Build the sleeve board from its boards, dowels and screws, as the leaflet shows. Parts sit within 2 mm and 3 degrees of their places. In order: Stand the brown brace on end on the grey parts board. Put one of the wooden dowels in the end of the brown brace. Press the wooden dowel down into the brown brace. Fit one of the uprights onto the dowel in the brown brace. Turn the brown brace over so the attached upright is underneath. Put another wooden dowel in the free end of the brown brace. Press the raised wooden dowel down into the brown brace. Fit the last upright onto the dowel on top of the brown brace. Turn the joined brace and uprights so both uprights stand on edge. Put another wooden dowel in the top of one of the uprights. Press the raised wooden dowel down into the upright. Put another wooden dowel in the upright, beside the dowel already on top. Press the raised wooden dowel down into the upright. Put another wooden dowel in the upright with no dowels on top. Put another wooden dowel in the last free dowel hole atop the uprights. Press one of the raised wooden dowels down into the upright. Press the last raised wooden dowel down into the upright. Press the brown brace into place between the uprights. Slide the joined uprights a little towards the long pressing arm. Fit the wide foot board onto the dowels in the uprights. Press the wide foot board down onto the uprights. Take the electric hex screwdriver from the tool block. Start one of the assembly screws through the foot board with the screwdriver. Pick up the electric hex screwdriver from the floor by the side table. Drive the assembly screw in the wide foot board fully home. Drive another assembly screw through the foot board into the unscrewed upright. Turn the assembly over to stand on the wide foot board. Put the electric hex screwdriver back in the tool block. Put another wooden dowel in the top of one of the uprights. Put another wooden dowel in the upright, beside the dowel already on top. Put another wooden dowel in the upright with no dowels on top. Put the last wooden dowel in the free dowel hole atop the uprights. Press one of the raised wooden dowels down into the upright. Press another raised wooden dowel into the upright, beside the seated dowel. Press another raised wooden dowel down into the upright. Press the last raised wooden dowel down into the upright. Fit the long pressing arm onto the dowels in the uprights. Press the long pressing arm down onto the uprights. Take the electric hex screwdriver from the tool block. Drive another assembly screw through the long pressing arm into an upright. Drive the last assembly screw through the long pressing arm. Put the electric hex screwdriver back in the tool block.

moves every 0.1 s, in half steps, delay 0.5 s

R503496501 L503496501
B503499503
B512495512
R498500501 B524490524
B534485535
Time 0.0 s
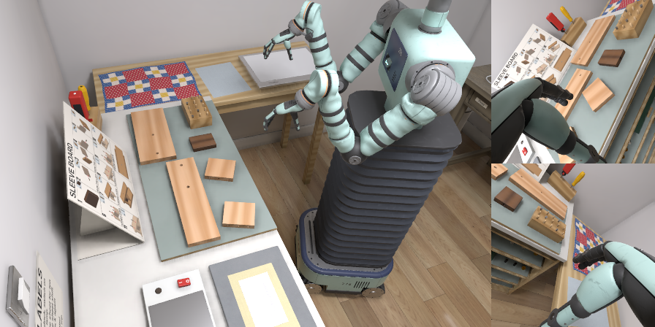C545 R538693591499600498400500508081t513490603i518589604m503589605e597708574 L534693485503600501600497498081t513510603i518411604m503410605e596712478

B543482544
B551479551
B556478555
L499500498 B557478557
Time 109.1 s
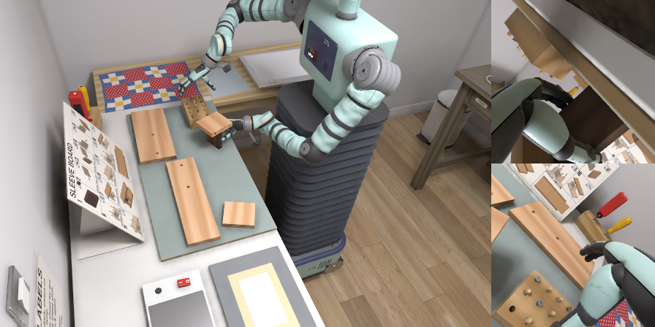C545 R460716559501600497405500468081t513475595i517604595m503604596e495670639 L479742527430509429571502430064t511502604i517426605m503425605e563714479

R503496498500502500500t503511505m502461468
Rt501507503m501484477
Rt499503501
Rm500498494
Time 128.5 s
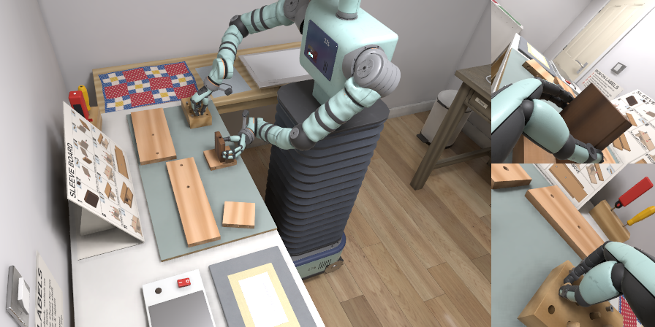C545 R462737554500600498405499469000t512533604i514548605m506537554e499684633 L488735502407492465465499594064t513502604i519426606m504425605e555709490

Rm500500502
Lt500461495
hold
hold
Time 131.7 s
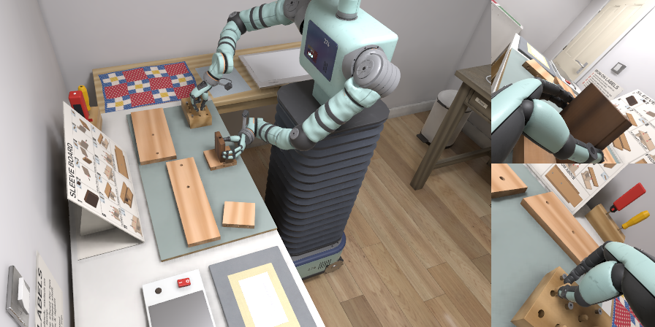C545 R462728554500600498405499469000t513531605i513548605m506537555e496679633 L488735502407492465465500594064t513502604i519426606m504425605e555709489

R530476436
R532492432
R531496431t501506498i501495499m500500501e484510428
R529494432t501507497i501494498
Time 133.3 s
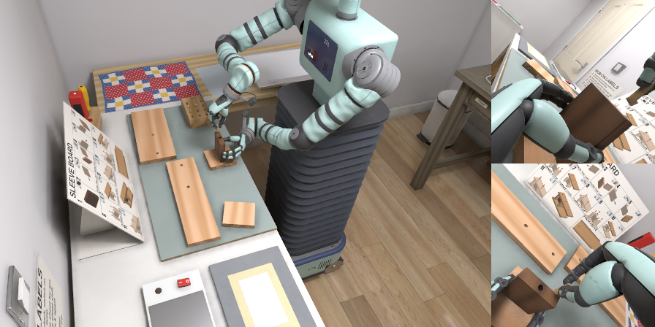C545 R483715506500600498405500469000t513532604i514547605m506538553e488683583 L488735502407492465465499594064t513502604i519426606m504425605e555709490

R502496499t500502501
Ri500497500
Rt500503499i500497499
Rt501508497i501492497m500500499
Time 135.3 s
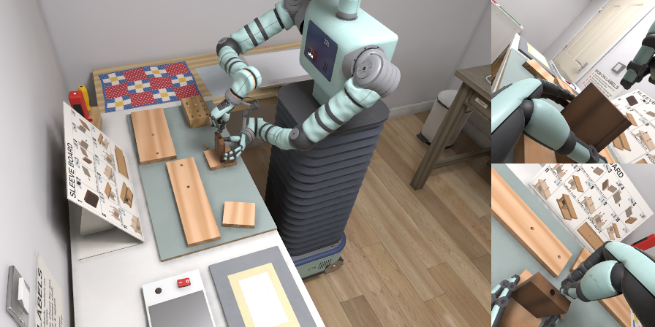C545 R484717504500600498405499469000t512534605i515542605m506537556e489683583 L488735502407492465465499594081t513511603i519411604m504411606e555709490

Rt501509497i501492497
Rt502508498i501494498m500500498
Rt501505498i500497499m499500500
Rt501502499i500500501m500500502
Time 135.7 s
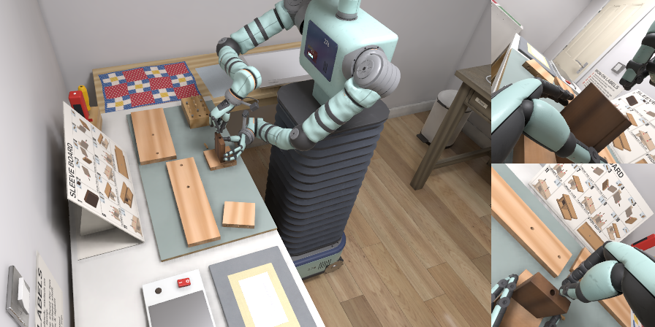C545 R484717504500600498405499469000t512534605i514543605m506537560e489683583 L488735502407492465465499594081t513511603i518412605m504411606e555709490

Rt502505498i501498499m500500503
Rt502510497i501492497m500500502
Rt502514495i502488495m500500499
R500496504t502507497i501493497m500500499
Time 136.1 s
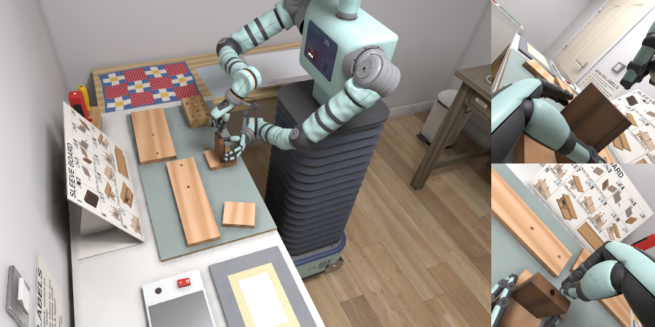C545 R484717504500600498405499469000t511534605i514542605m505537558e489683583 L488735502407492465465499594081t513511603i518411604m504411606e555709490

R496496509500498500500t502495500i500505500m500500501
R488496519500496500500t502485500i499514500m500500503
R480496530500494500500t501485500i499515500
R474496539500492500500
R466496545500490500500
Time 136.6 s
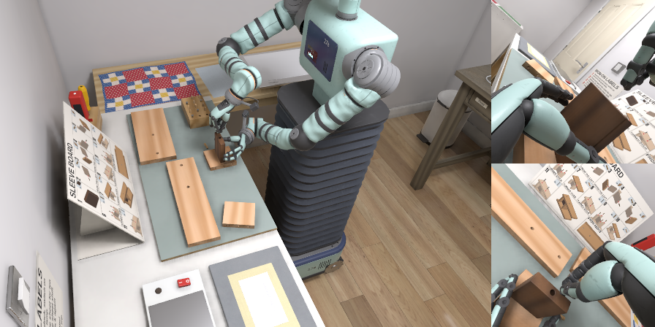C545 R484716505500600498405499469000t511536605i514543605m505537559e489683583 L488735502407492465465499594081t513511603i518411604m504411606e555709490

R466506548500490500500
R469518546501490502500
R475532540500490500500
R483542533500492500500
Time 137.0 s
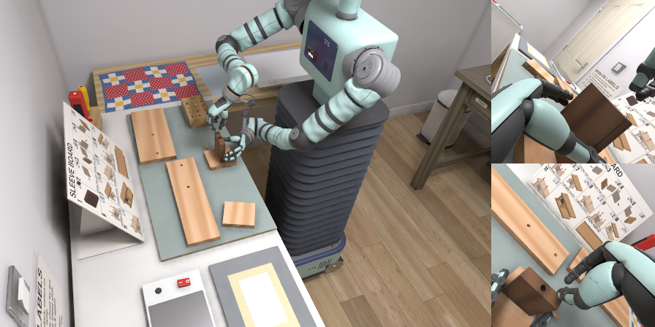C545 R480716510500600498406499465010t513524605i513555605m505537562e487682591 L488735502407492465465499594081t513511603i518411604m504411606e555709490

R489542525
R491534517500496500500
R495524512
R500512507500498500500
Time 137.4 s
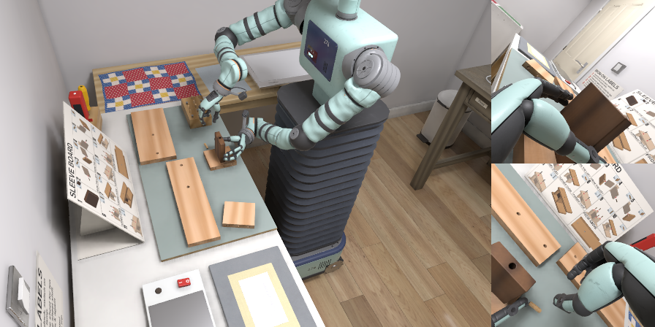C545 R472719520500600498409499458015t513520604i513558605m505537562e487682604 L488735502407492465465500594081t513511603i518411604m504411606e555709490

R499504503
hold
hold
hold
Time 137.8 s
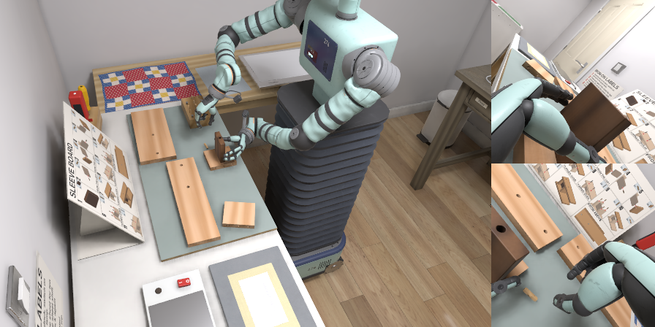C545 R469728525500600498411499454015t513520604i513559605m505537562e489684610 L488735502407492465465500594081t513511603i518411604m504411606e555709490

Rt500499500i500501500
Rt500494501i499508501
Rt500483501i499519501
Rt500475500i500526499
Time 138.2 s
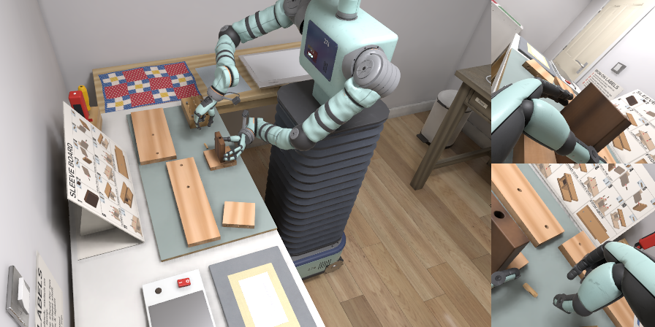C545 R468730526500600498411499454016t513520604i513559605m505537562e490684610 L488735502407492465465500594081t513511603i518411604m504411606e555709490

Rt500475498i500523498
hold
hold
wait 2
Rt500504501i500495501 L510496501
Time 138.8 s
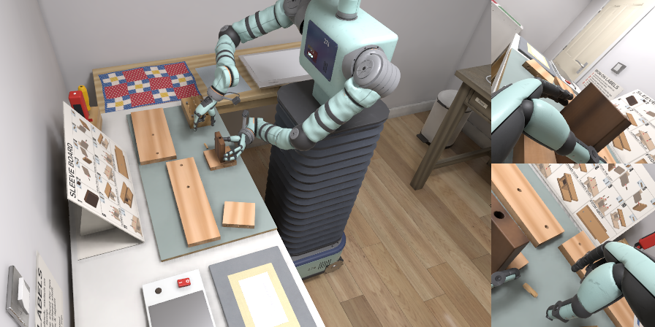C545 R468730526500600498411499454050t513497605i512584605m505537562e490684610 L488735502407492465465500594081t513511603i518411604m504411606e555709490

Rt500509500i500490496 L519496505
Rt500512496i500488492 L534496510
Rt500513489i500491489 L545496513503498501500
Rt500512487i501491488 L547492498510494506500
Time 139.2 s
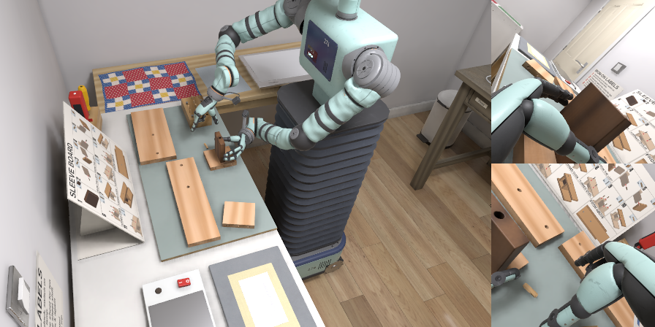C545 R468730526500600498411499454060t513490603i512587604m505537562e490684610 L488735502407492465465500594081t513511603i518411604m504411606e555709490

Rt500510490i501490493 L542488477519490509500
Rt501511495i501490497 L532486463525486511500
Rt501510498i501491499 L523484456525486511500e538516482
Rt501511499i500495500 L521484453526486513500
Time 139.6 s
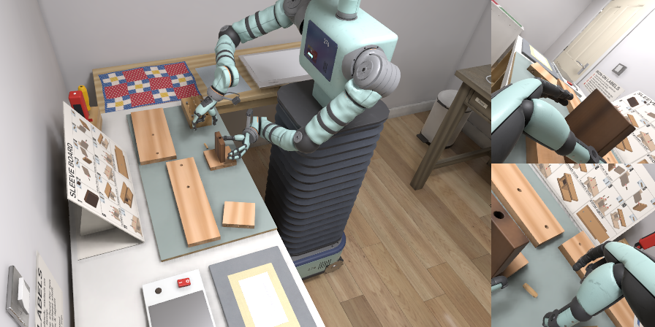C545 R468730526500600498411499454037t513505598i513573597m505537562e490684610 L496734504407492464464497593081t513511603i518411604m504411606e561713489

Rt501509500i501495500 L523484452526484513500
Rt500505500 L521484453528484512500e536512486
Rt499495500i500497499m500500499 L519484454528486512500
Rt500495500i500498500m499500500 L519484454525484511500
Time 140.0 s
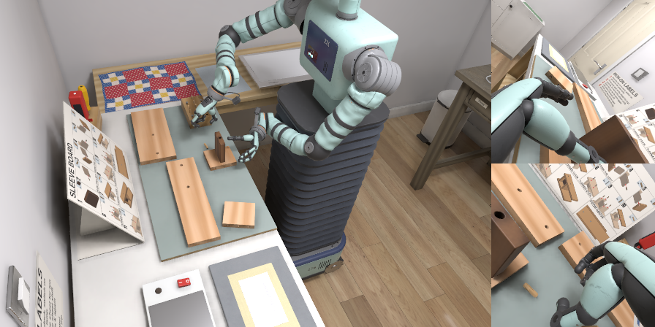C545 R468730526500600498411499454019t514517591i514561592m505537562e490684610 L502732496411493454456477587081t513511603i518411604m504411606e570717484

Rt501500500i500498500m500500501 L519484454525484511500
Rm500500501 L517488458523484512500
Rt500505500 L514488461522482515500
Rt499501499i500497499 L513490462522480515500
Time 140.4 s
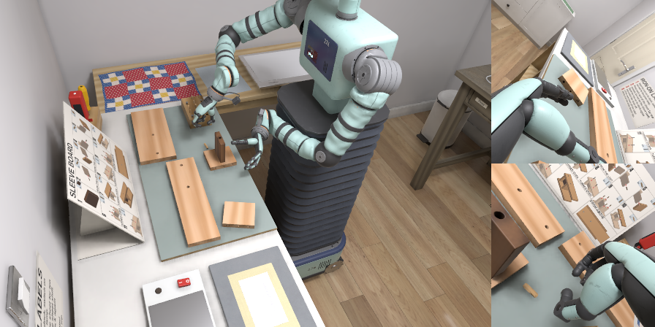C545 R468730526500600498411499454012t514522591i514557592m505537562e490684610 L506730486417497445451458576081t513511603i518411604m504411606e578720480

Rt500503498i501495498m500500498 L514492464521478513500
Rt500499500i500499500m500500499 L515492466520478514500
Rt500502499i500498499 L513492467521480516500
Rt500500501i499503501m500500501 L512492465522480515500
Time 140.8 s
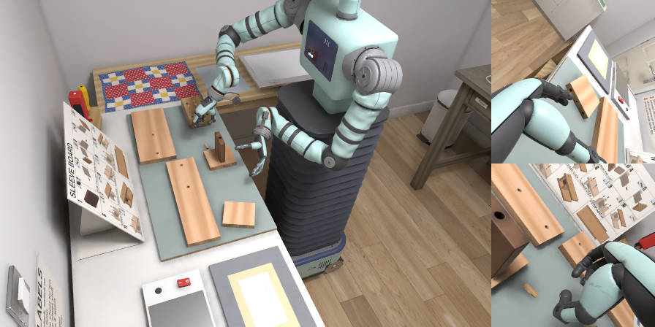C545 R468730526500600498411499454012t515522591i514555592m505537563e490684610 L510727476425501434447440560081t513511603i518411604m504411606e583721478

L514490464521480513500
L512490465520480514500
L511492468521480516500
L510494469520480514500
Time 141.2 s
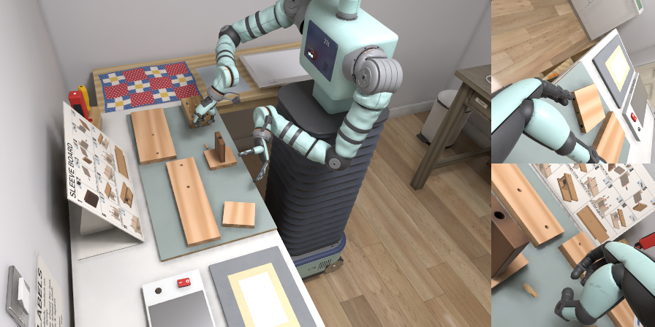C545 R468730526500600498411499454009t514523590i515553591m505537561e490684610 L513727468436505424447425540081t513511603i518411604m504411606e586721479

L509496472518478515500
L505496476518476515500
L502496480518476515500
L502496480515478514500
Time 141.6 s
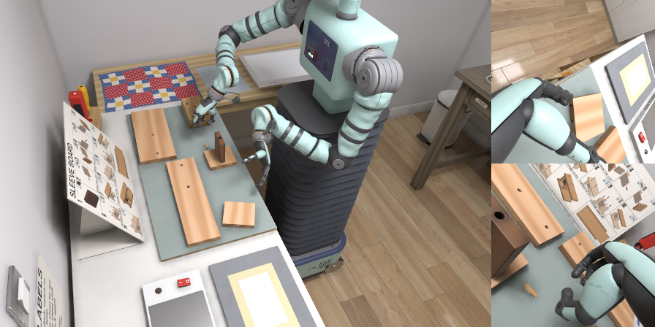C545 R468730526500600498411499454009t514524591i514555591m505537562e490684610 L516726461447513416451415518081t513511603i518411604m504411606e587722481

L502496480515478514500e484498505
L503496482518476515500e483496498
L502496480518476515500
L502496480515476514500e482496497
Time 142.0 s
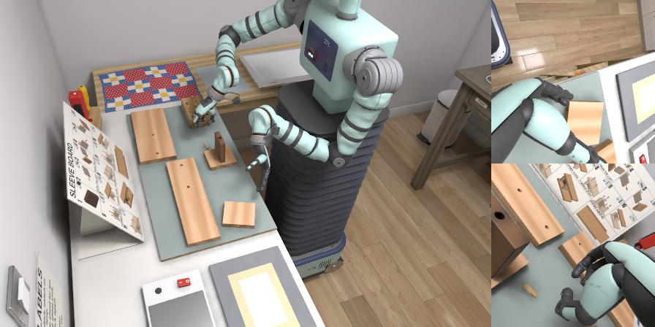C545 R468730526500600498411499454009t514524591i514555592m505537562e490684610 L517726455461520410460409497081t513511603i518411604m504411606e585721485

L502496480515476514500
L502496480516478516500e484496496
L503496482516478516500e486496492
L503496485515476514500e484494496
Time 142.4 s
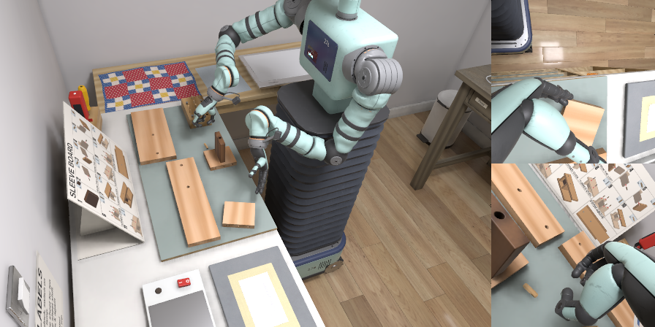C545 R468730526500600498411499454009t514524591i514555592m505537562e490684610 L517726451475529408473406478081t513511603i518411604m504411606e582721486

L500494488515474514500e480494498
L497494488515474514500
L497496488515476514500e481494495
L497496488514476515500
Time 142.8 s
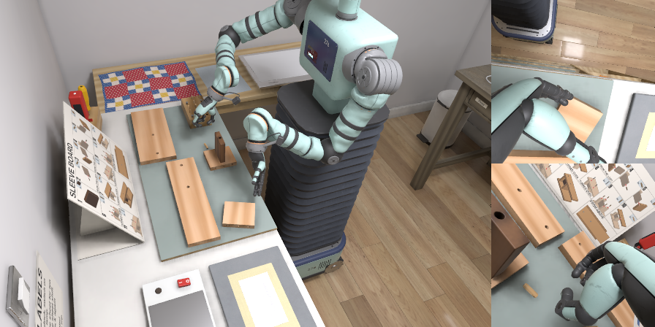C545 R468730526500600498411499454009t514524591i514555592m505537562e489684610 L518726447488538408489408463081t513511603i518411604m504411606e578720485

L499496487514474515500e485494490
L499496487515474514500e486494488
L499496487515476514500e487494486
R503498501 L498494489514476515500e488496488
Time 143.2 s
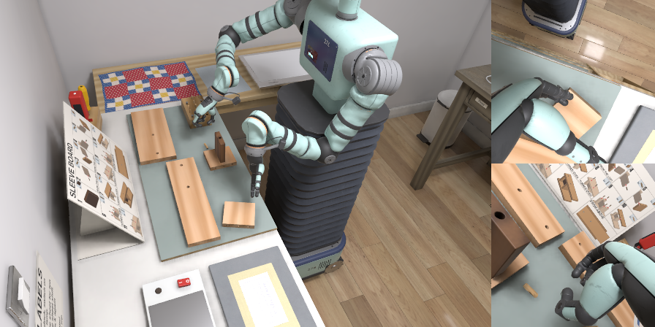C545 R468730526500600498411499454009t514524591i514555592m505537562e490684610 L517726445501548413507413452081t513511603i518411604m504411606e574719485

R503502498 L498494489514476515500e489496485
R503506498 L498496489515476514500e491496484
R502510496 L497496490515474514500e493494481
R502516496 L493496492514474515500e497496479
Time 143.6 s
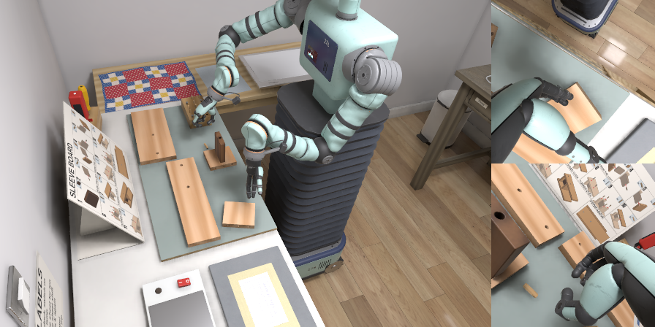C545 R468730526500600498411499454009t514524591i514555592m505537562e490684610 L516726442511559420527421445081t513511603i518411604m504411606e571717483

R504518495 L493498495514476515500e500498479
R504518495 L494498497515476514500
R504520495 L494498497515474514500e499498482
R504520495 L493498495515474514500e508498470
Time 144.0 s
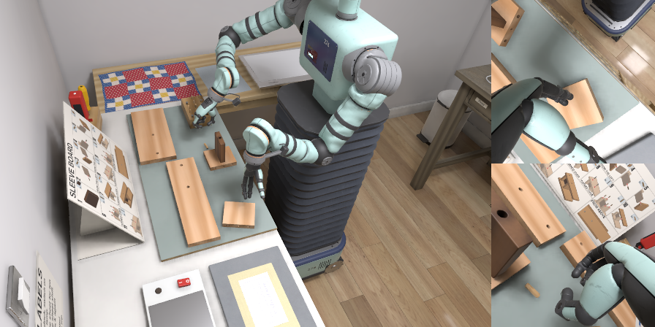C545 R469732525500600498411499454009t514524591i514555592m505537562e490685610 L515726440519569430546431444081t513511603i518411604m504411606e569716480

R503520494 L493498495515476514500e511500471
R505520493 L495498496514476515500e514500469
R506520494 L495498496514474515500e518502468
R504520495 L494498497515476514500e518500468
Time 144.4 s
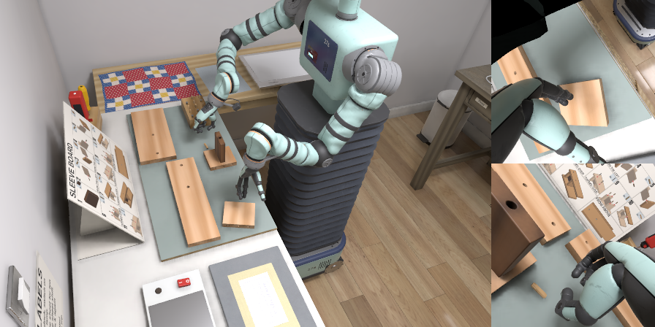C545 R469737524501600498411500454009t514524591i514555592m505537562e491688609 L513726440524579443564443448081t513511603i518411604m504411606e569716477

R502518496 L494502497515476514500e520500470
R502516496 L494504497516476516500e526500473
R503512498 L493506500516476516500e527500475
R503506498 L494510501516476516500e529502478
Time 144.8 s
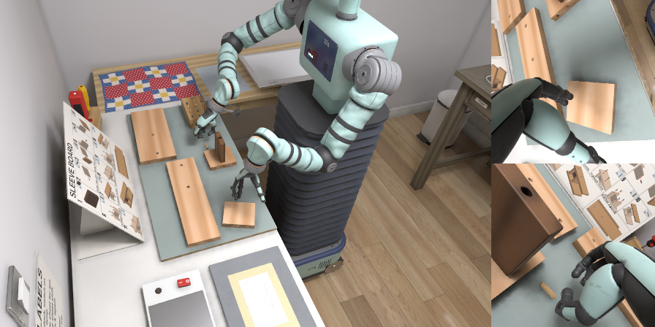C545 R470743522501600498411500454009t514524591i514555592m505537562e493690607 L510726439524588459581458458081t513511603i518411604m504411606e572716470

R503502498 L494510501516478516500e528504481
R503500501 L493508500516478516500e528502484
R501498502 L493510500516476516500
L491510501516476516500e522504501
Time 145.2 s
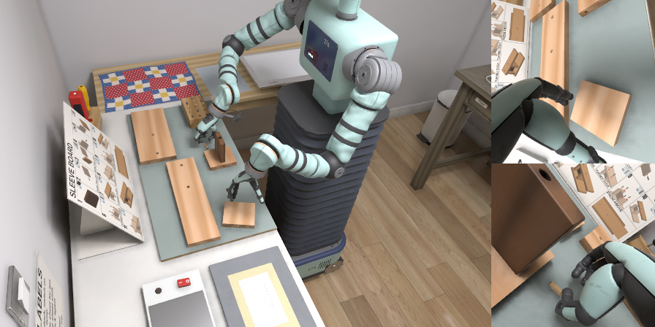C545 R470746521500600498411499454009t514524591i514555592m505537562e494691606 L507728439520595475591473470081t513511603i518411604m504411606e577716464

L491510501516478516500e524504493
L494508501513482514500
L497506502509486511500
L498502501507490508500
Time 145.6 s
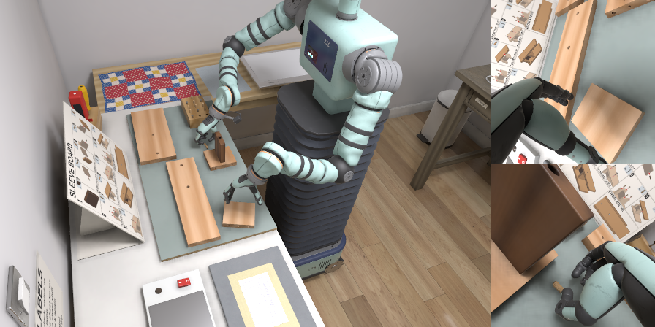C545 R470747521500600498411499454009t514524591i514555592m505537562e494692605 L505731439512599490598487485081t513511603i518411604m504411606e583717462

L501500502505494504500
L501498502
hold
hold
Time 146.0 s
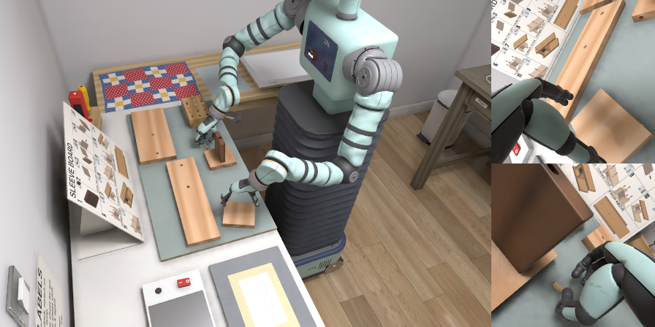C545 R470747521500600498411499454009t514524591i514555592m505537562e494692605 L503732439504600499600496496081t513511603i518411604m504411606e586718462

hold
hold
R501500502
R501504502
R503508501
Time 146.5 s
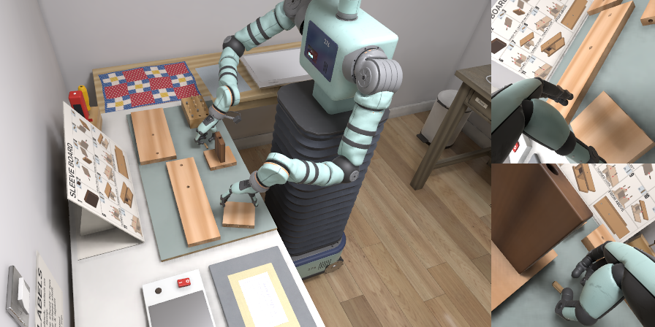C545 R470747521500600498411499454009t514524591i514555592m505537562e494692605 L502733439502600501600498499081t513511603i518411604m504411606e587718463

R501508502
R502508503
R502508503
R501508502
R501506502
R501504502
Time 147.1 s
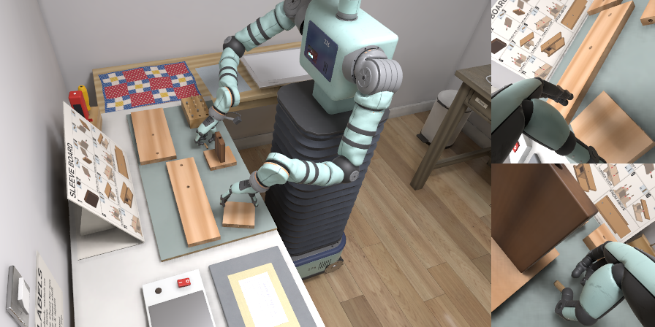C545 R470749521500600498411499454009t514524591i514555592m505537562e494693605 L503733439502600501600498499081t513511603i518411604m504411606e587718463

hold
hold
R503498501
hold
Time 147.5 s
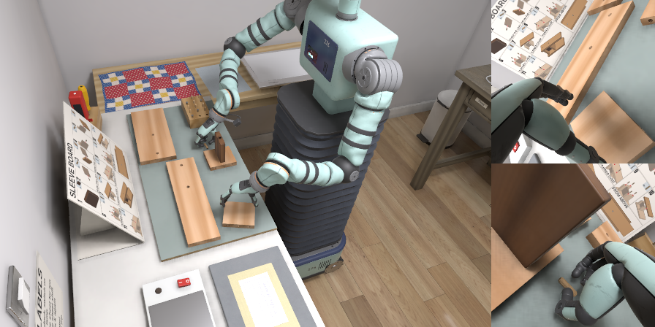C545 R470751521500600498411499454009t514524591i514555592m505537562e495694605 L503733439502600501600498499081t513511603i518411604m504411606e587718463

R501498502
R501500502
hold
R503500501
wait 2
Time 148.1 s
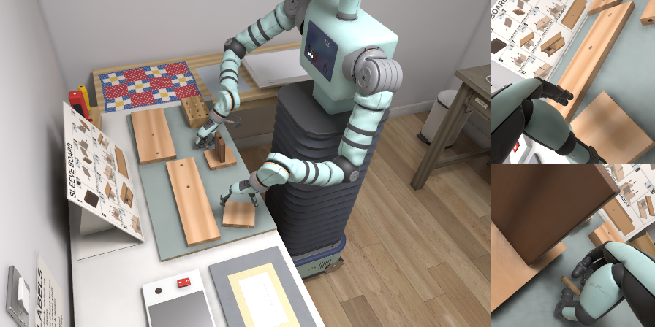C545 R470752521500600498411499454009t514524591i514555592m505537562e495694605 L503733439502600501600498499081t513511603i518411604m504411606e587718463

R500500500
hold
R501500502
hold
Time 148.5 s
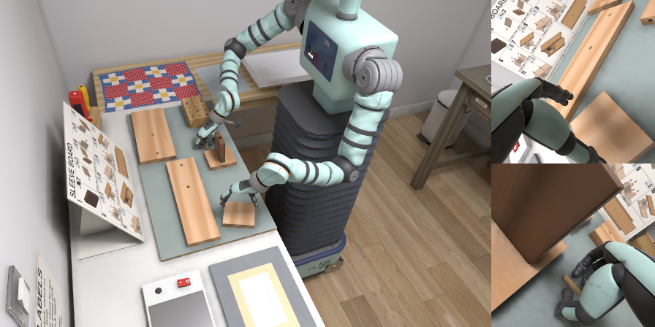C545 R470753521500600498411499454009t514524591i514555592m505537562e495694605 L503733439502600501600498499081t513511603i518411604m504411606e587718463

hold
Rt500504500i500496501
Rt500505500
Ri500495500
R504500502i501495500
Ri501495500
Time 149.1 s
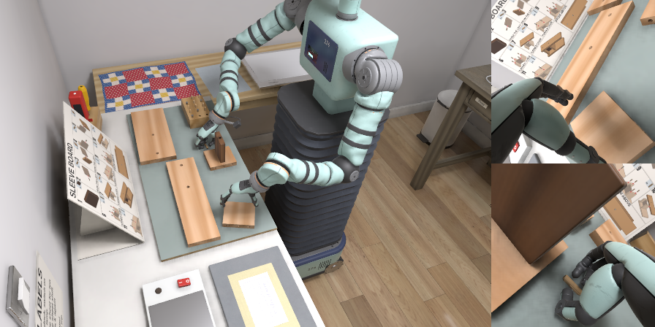C545 R470753521500600498411499454009t514524591i515555591m505537562e495694605 L503733439502600501600498499081t513511603i518411604m504411606e587718463

Ri500495500
Rt500502500i500495500
Rt500503500i500495500
Rt500504500i500497500
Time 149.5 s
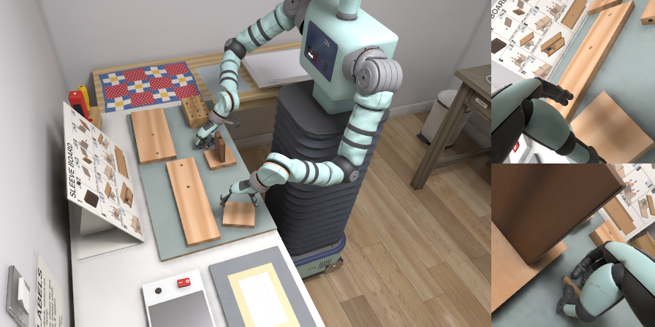C545 R470753521500600498411499454002t514529591i515551592m505537562e495694605 L502733439502600501600498499081t513511603i518411604m504411606e587718463

Rt500501499i500499499
Rt501503498i501497498m500500498
Rm500500497
Ri501495498
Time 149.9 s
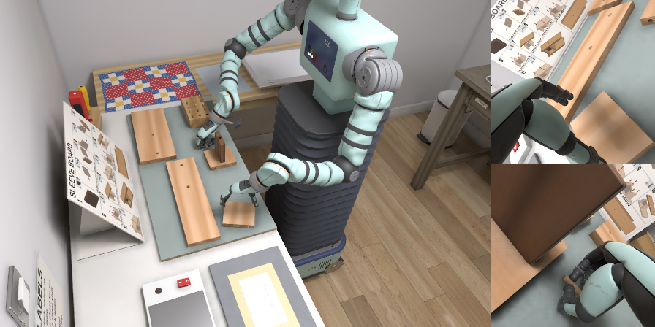C545 R470753521500600498411499454000t514530591i515547592m505537562e495694605 L503733439502600501600498499081t513511603i518411604m504411606e587718463

Rm500500497
Ri500496499m500500497
hold
hold
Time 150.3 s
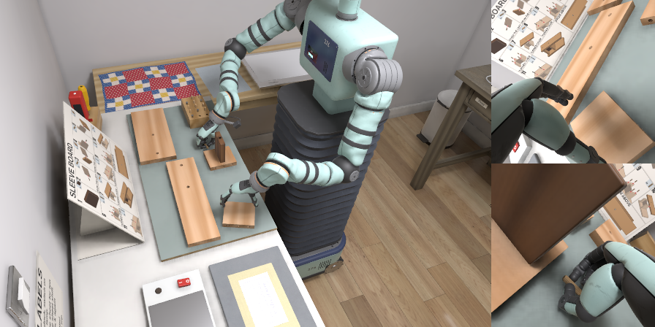C545 R470753521500600498411499454000t515531590i516547591m505537561e496694605 L503733439502600501600498499081t513511603i518411604m504411606e587718463

Rm500500497
R501496502
R501494502
R503490501
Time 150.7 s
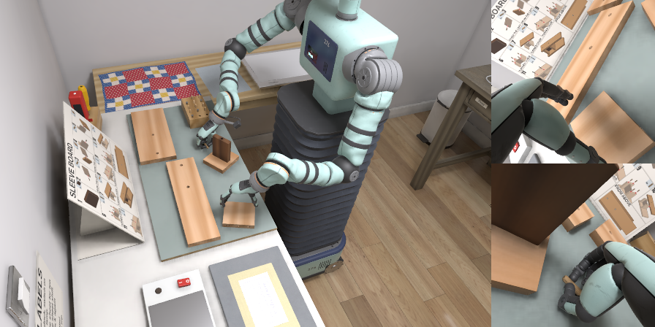C545 R470753521500600498411499454000t515530590i516546591m505537557e496694605 L503733439502600501600498499081t513511603i518411604m504411606e587718463

R503484501t501504498i501496498m500501499
R501482502
R501484502
R503484501
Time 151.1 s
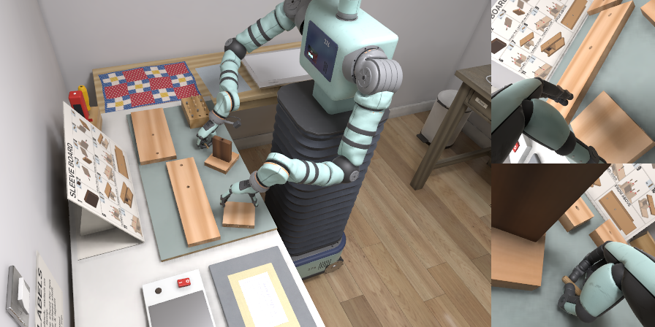C545 R470753521500600498411499454000t515530590i516546592m505537555e495694605 L503733439502600501600498499081t513511603i518411604m504411606e587718463

R503482501
R501482502
R501484502
R501484502
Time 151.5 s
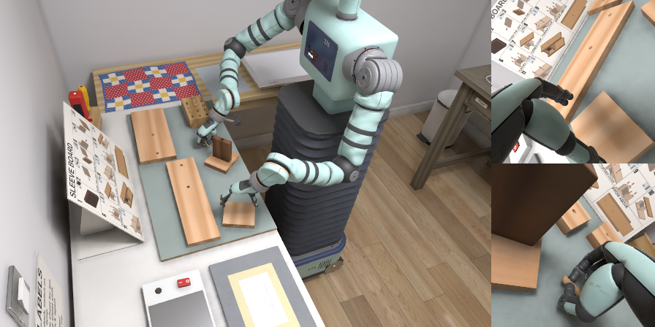C545 R470750521500600498411499454000t515530590i516546592m505538554e495693605 L503733439502600501600498499081t513511603i518411604m504411606e587718463

R501486502
R501492502
hold
R501496502
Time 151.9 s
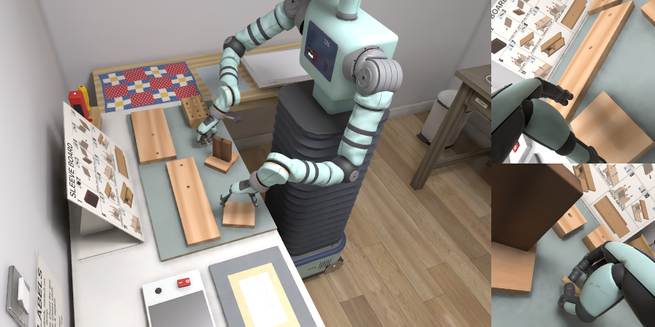C545 R470747521500600498411499454000t515530590i516546592m505538554e494693606 L503733439502600501600498499081t513511603i518411604m504411606e587718463

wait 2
R503494501
R503490501497500499500
R503482501494502497500
R502474503491502496500
